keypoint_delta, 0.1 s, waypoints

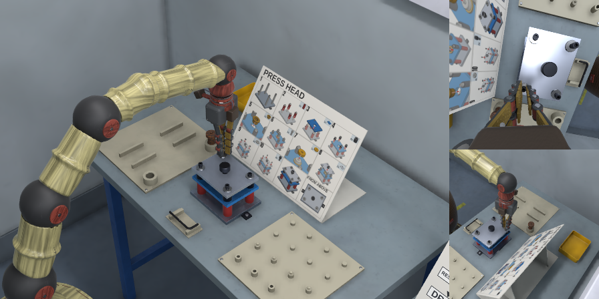R -22 1342 1565, 0 100 -1, -58 0 -81, 9. Base. Camera 1470, -1 65 76, 100 1 0

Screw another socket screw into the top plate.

R500501500506499482492499518 B500499500
